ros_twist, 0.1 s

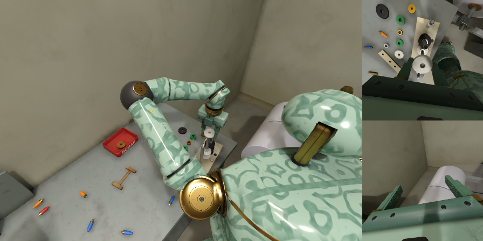R 520 -342 1008, 92 -20 -34, -21 -98 2, 110. L 416 126 998, 0 1 -100, -60 -80 -1, 48. Base. Camera -115 312 1594, 72 -8 -69, -11 -99 1

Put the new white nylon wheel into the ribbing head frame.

right_twist: {linear: {x: 0.000, y: 0.000, z: 0.000}, angular: {x: 0.00, y: 0.00, z: 0.00}}
right_gripper: {position: 0.110}
left_twist: {linear: {x: -0.003, y: 0.004, z: -0.032}, angular: {x: 0.00, y: 0.00, z: 0.00}}
left_gripper: {position: 0.038}
cmd_vel: {linear: {x: 0.000, y: 0.000}, angular: {z: 0.00}}
